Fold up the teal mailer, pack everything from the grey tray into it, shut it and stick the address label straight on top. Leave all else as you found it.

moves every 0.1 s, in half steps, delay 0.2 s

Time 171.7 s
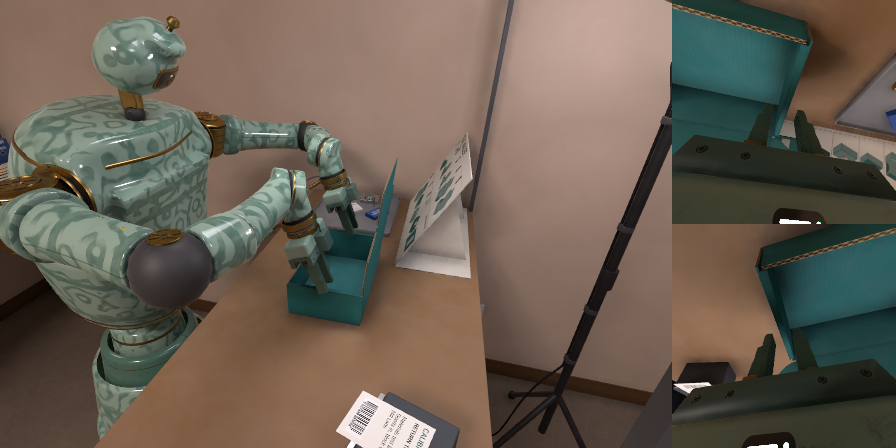C528 R495617405534594491525500597026e451564343 L512617465533594491526500597031e478577540

R497474480494456510500 L497462598504500514514
R495488480492450510500e487520478 L495476612504500516500
R493490476492450510500e487522478 L496478614504500516514
R493492472492450510500 L493482612504500516500
R495494472494450510505 L493484612504500516514
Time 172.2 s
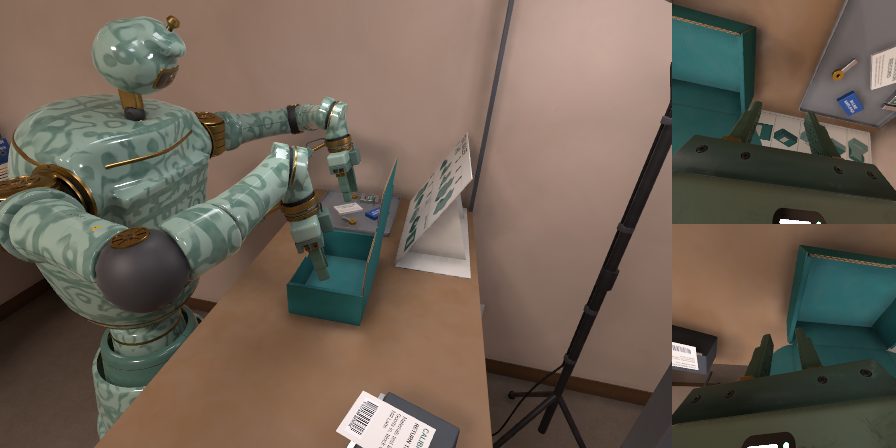C528 R494606399527596498488505599032e447560337 L511603489523597493526500597073e468567553

R495494470494450512500 L496482614506500516500
R495494470492450512500 L496480614506500516514
R493494470492450510500 L492480614506500516500
R493494472492450510500 L489480606504500516508
R493494470494450510500 L495482586504500514500
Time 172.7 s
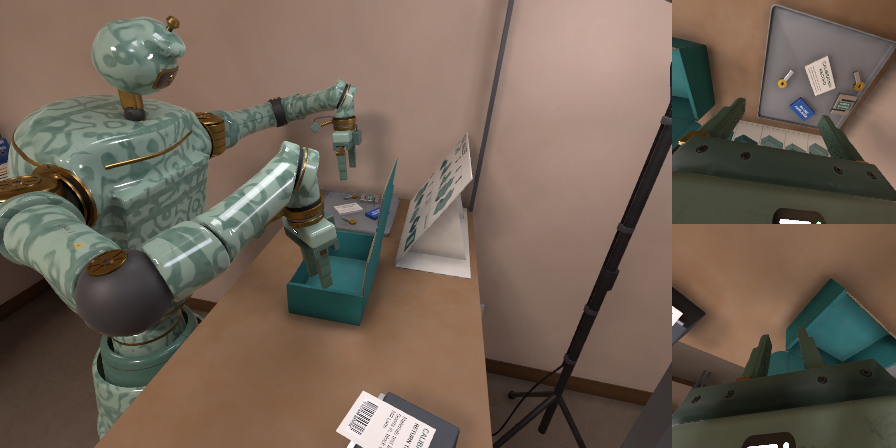C528 R493605391516599503442507581037e444564332 L510598519509600497527500596102e453564565

R493494466494450510500 L498488566504500510500
R493494464492450510505e496508494 L499494536
R491494466492450510503 L498498514502500502500
R493496472494460508500 L500500502
R497496480496472506500
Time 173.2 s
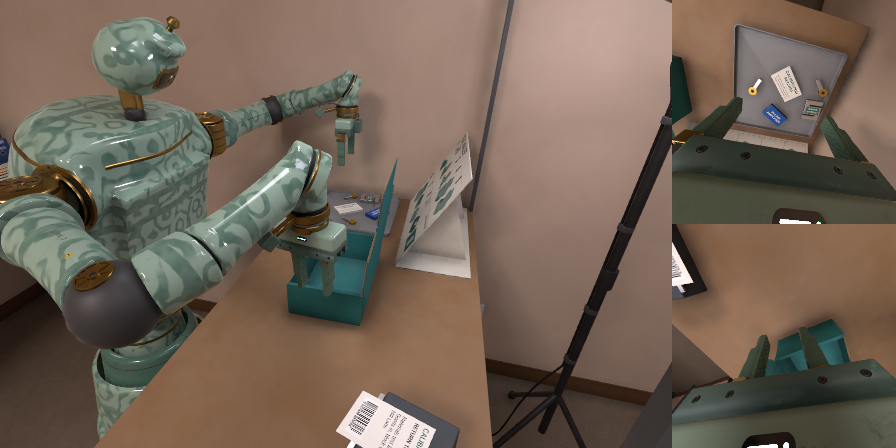C528 R491603382505600503410503544041e442566329 L509594537500600499527501596110e447563568

R498496490498486504500
hold
hold
R498500500500500500500
hold
hold
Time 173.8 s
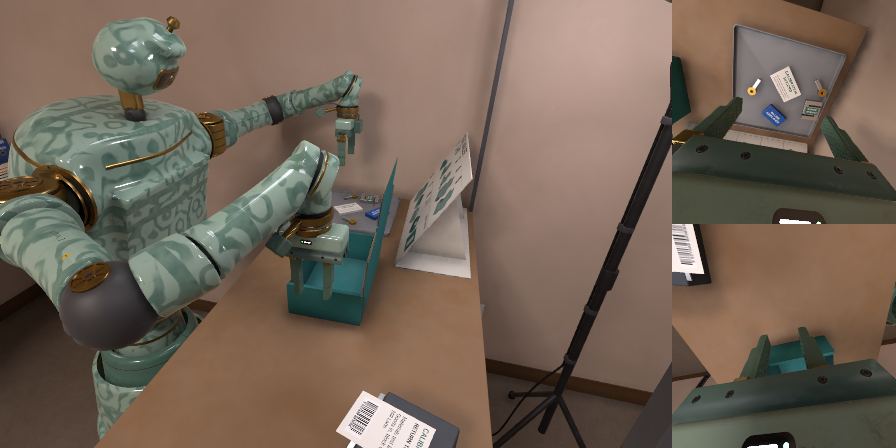C528 R491602378501600501404500527040e441566329 L509595537500600500527500596110e448564568

hold
R498498500 L498498498
R496496500 L500496498
R496496500
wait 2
L500514500500490500496
L502530500500478500488
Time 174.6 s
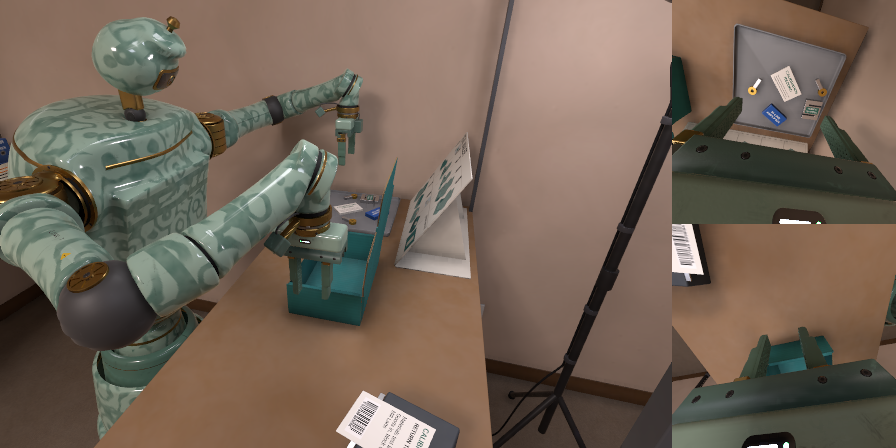C528 R490602378500600501404500527040e441565328 L509594537500600500527500596110e448563567

L504542502500468500500
L506550504500460500493
L504554504500458498500
L504556504500458498492
L504558504500458500500
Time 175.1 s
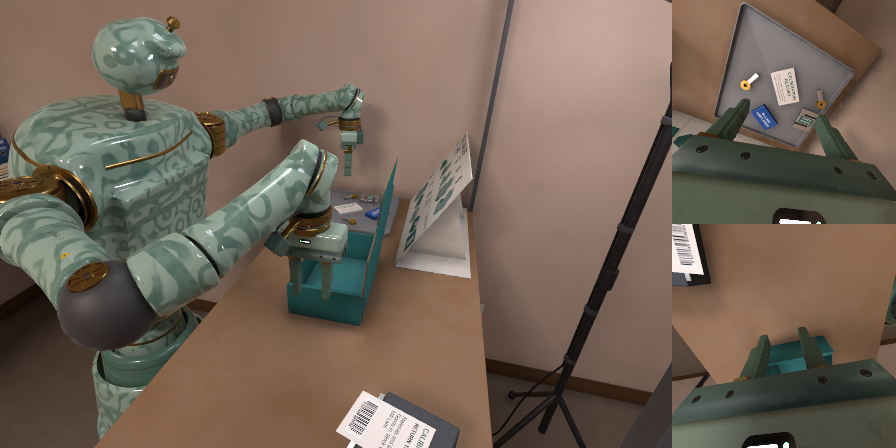C528 R490602378500600501404500527040e441565328 L510605537499600500499500600091e447565568

L504556502500460500496
L502546500500466498500
L500532500500474498500
L498516502
L500504502500496500500
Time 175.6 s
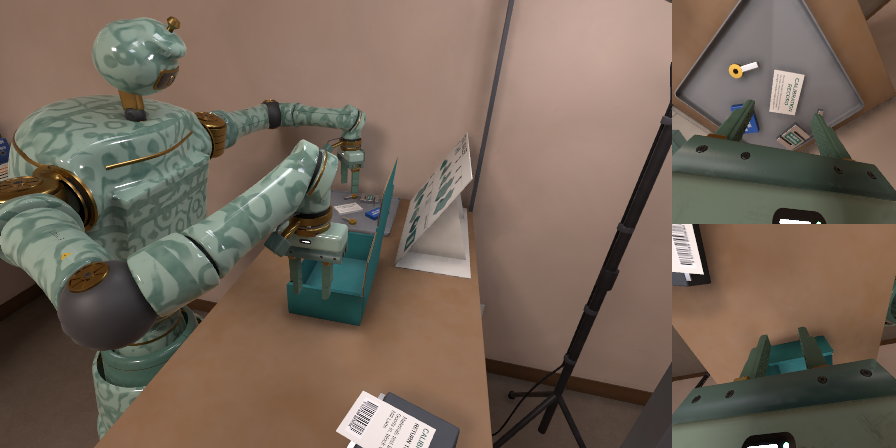C528 R490602378500600501404500527040e441565328 L511620537500600500463500593079e446567568

hold
L498498498
hold
L498504500
L500528502
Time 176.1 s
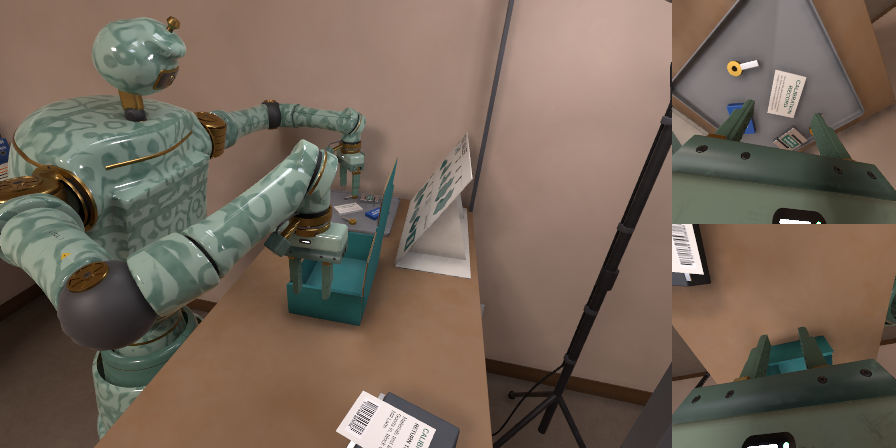C528 R490602378500600501404500527040e441565328 L511621537500600500460500592079e446567568

L498556502
L498568500
L498564500
L498546500
L498526500
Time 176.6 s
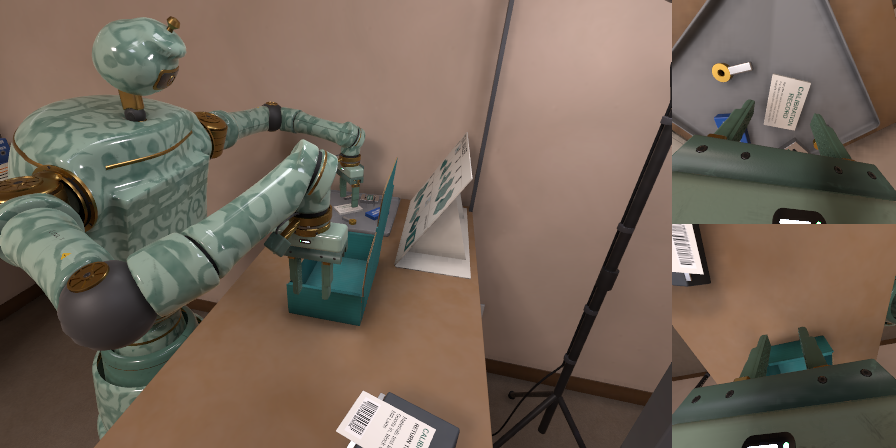C528 R490602378500600501404500527040e441565328 L511634538499600500460500592079e446569568

L498510500
hold
hold
L500498500500500498461
hold
L498500500
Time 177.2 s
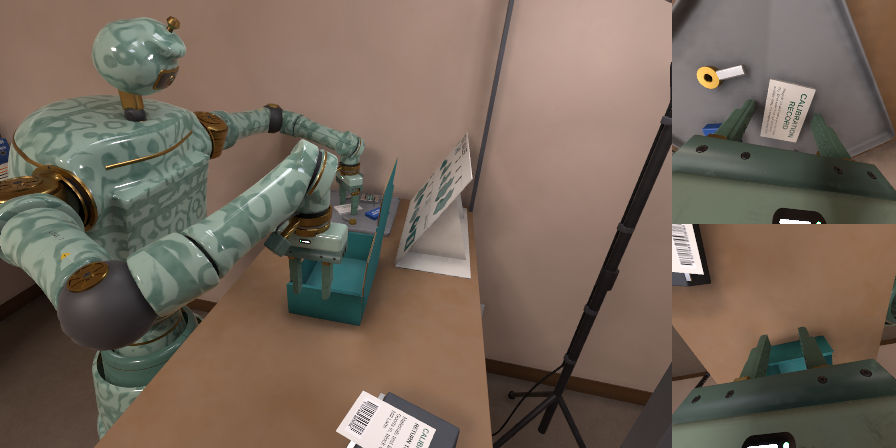C528 R490602378501600501404500527040e441565328 L511639538500600500460500592079e447570568

hold
hold
hold
L498476500
L498432500
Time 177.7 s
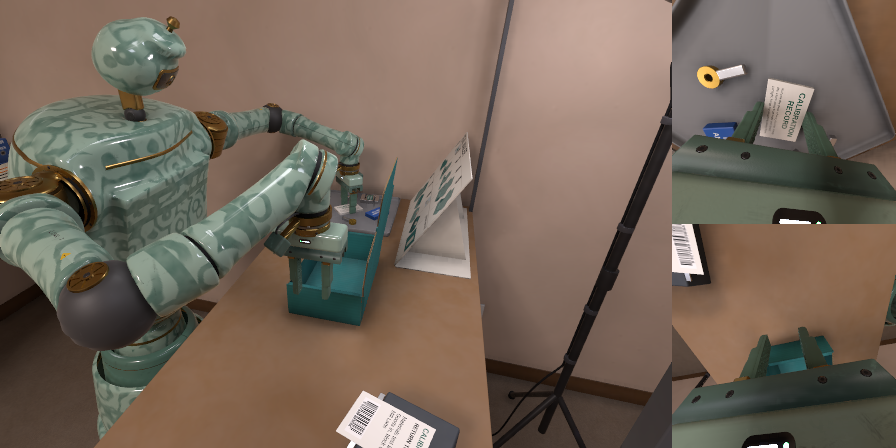C528 R490602378501600501404500527040e441565328 L511639538501600500460500592054e447570568

L498402500
L496396502
L496420502
L498462500
L500492500
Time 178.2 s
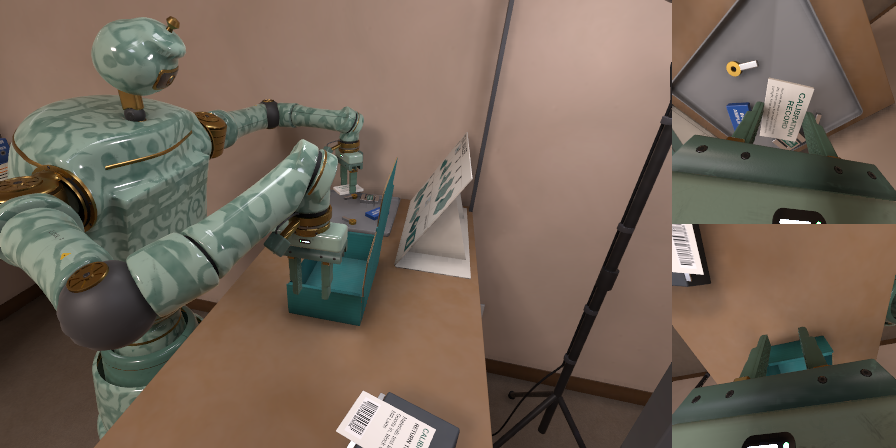C528 R490602378500600501404500527040e441565328 L510618538501600500460500592054e445567569

hold
hold
L499498470500506500500
L498500438500510500500
L497500410500514500500e539500481
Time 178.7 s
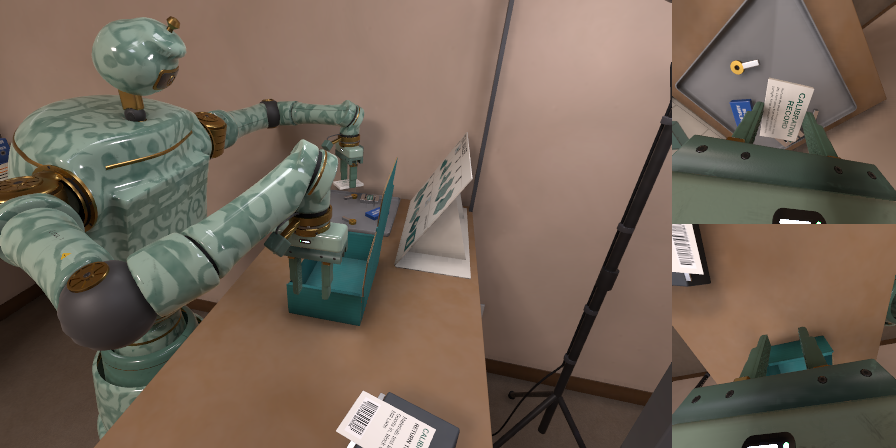C528 R490602378501600501404500527040e441565328 L510616537500600500461500592054e445566569

L494496386500518500500e553504470
L494492376500520500500e565508460
L492496374498520502500
L494492378498520500500
L494490378500520500500
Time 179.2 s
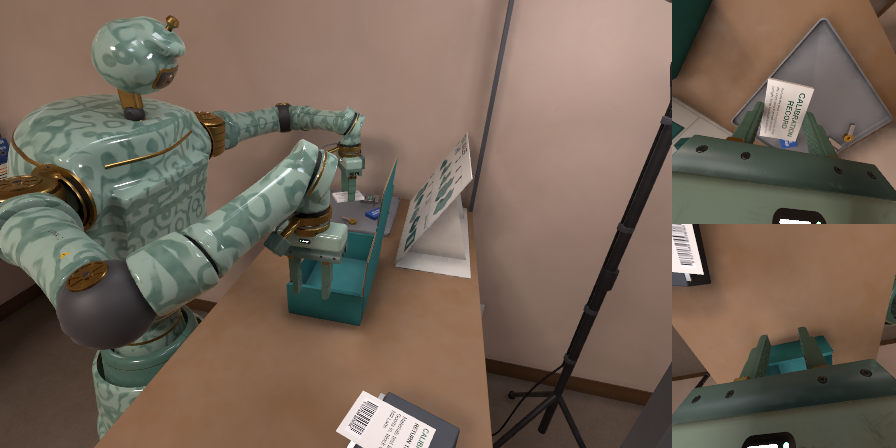C528 R490602378500600501404500527040e441565328 L509615505500600501478499597054e462568559

L492490374500520500500
L490494370498520500500
L490498374498520500500
L490498380498520500500
L492498380498520498500
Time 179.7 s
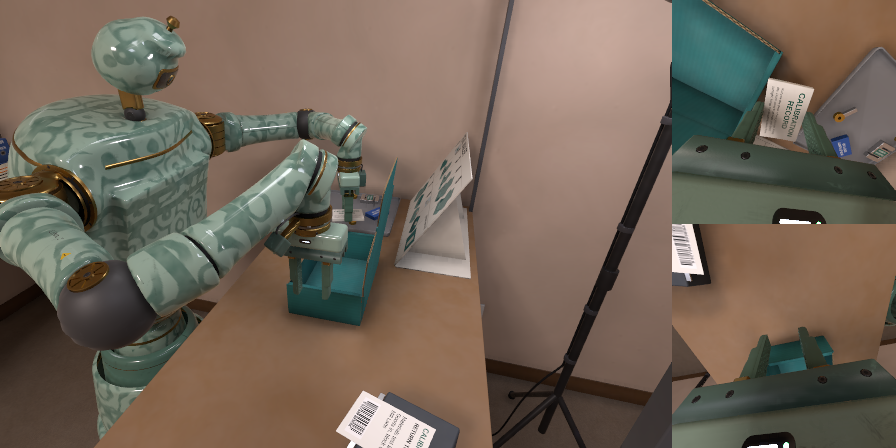C528 R490602378500600501404500527040e441565328 L508614474500600501495499600054e478569542

L494496380498520498500
L494496378498520500500e531504391
L494498380498520500500e522508387
L492510384498520498500e513516392
L491532394498520498500
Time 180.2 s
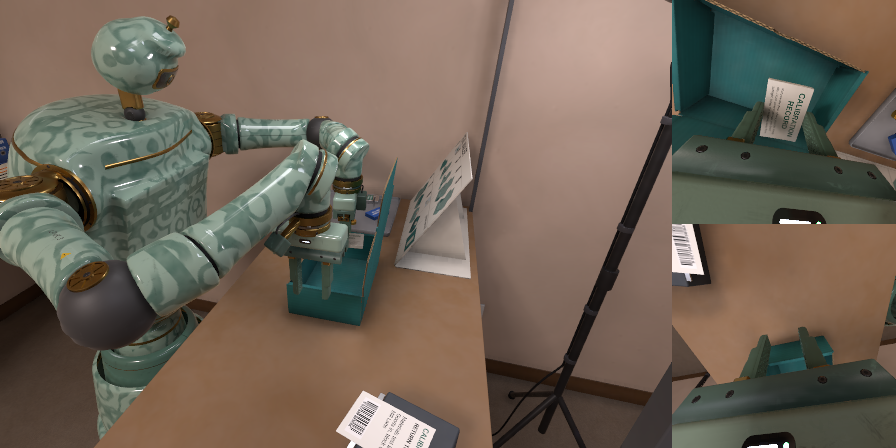C528 R490602378500600501404500527040e441565328 L506613437499600501516499599054e491568507

L492570430
L497600470
L498596490
L498570498
L500544500
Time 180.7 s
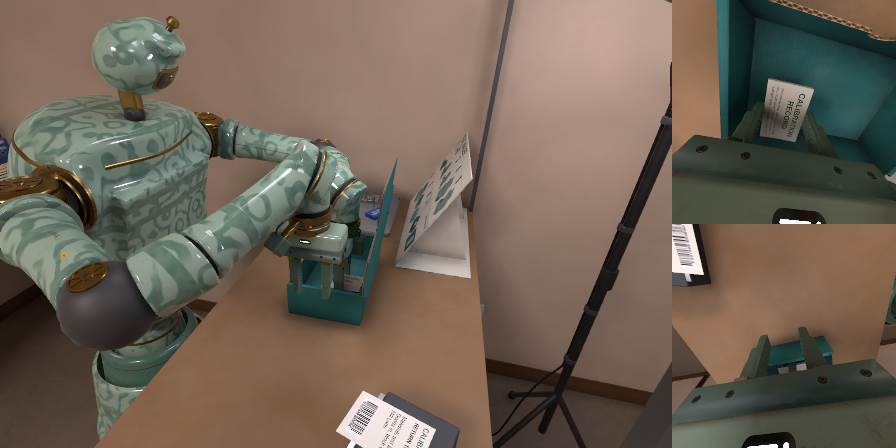C528 R490602378500600501404500527040e441565328 L504630420499600501525499597054e490578491

L502522502500500500514e494524500
L502508502500500500510e496514500
hold
L498498500
L498496500
